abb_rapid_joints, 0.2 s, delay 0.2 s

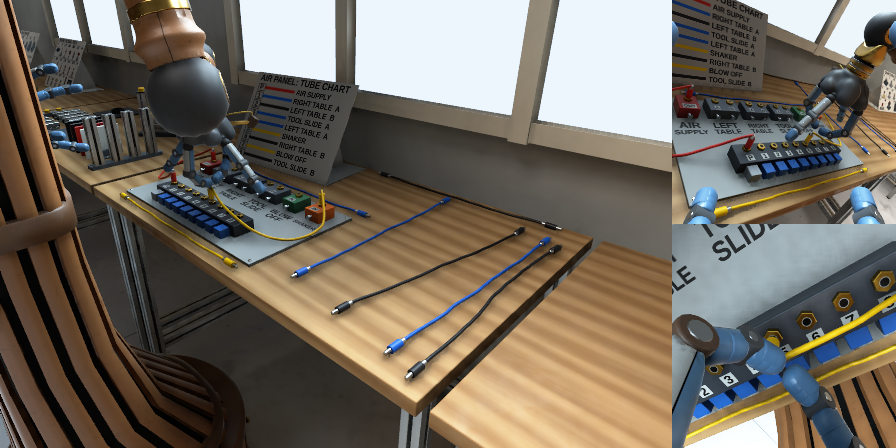R joints -87 -24 30 117 12 -95 -135, 307 -37 92, 0 0 -100, -96 -27 0, 5, tips 0 -12 163, 146 0 158, 0 12 163, -146 0 158. L joints 13 -56 33 98 126 -90 34, 122 297 244, 84 -55 2, -19 -26 95, 195, tips 0 110 179, 110 0 179, 0 -109 179, -109 0 179. Torso joints 622. Camera -220 -1006 505, 63 64 -44, 72 -70 0
T_ROB_R: MoveAbsJ [-87.4,-24.4,30.4,116.7,12.0,-95.0,-135.5], vmax, fine, tool0;
T_ROB_R: g_MoveTo 4.8;
T_ROB_R: Set_thumb [0.0,-12.1,162.5];
T_ROB_R: Set_index [145.9,0.1,157.7];
T_ROB_R: Set_middle [-0.1,12.3,163.2];
T_ROB_R: Set_ring [-146.1,0.1,157.5];
T_ROB_L: MoveAbsJ [13.0,-55.8,33.0,97.9,125.9,-89.8,33.6], vmax, fine, tool0;
T_ROB_L: g_MoveTo 195.4;
T_ROB_L: Set_thumb [0.0,109.8,178.6];
T_ROB_L: Set_index [110.1,0.0,178.6];
T_ROB_L: Set_middle [0.0,-109.4,179.4];
T_ROB_L: Set_ring [-109.3,0.0,179.3];
Set_torso [621.9];

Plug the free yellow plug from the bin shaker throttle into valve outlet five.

T_ROB_R: MoveAbsJ [-87.7,-23.2,30.5,116.1,11.5,-95.5,-135.5], vmax, fine, tool0;
T_ROB_R: g_MoveTo 0.0;
T_ROB_R: Set_thumb [0.0,-7.8,162.6];
T_ROB_R: Set_middle [-0.1,6.9,162.8];
T_ROB_R: Set_ring [-145.4,0.1,157.5];
T_ROB_L: Set_thumb [0.0,110.3,178.7];
T_ROB_L: Set_index [110.2,0.0,178.5];
T_ROB_L: Set_middle [0.0,-109.8,179.2];
T_ROB_L: Set_ring [-109.9,0.0,179.5];
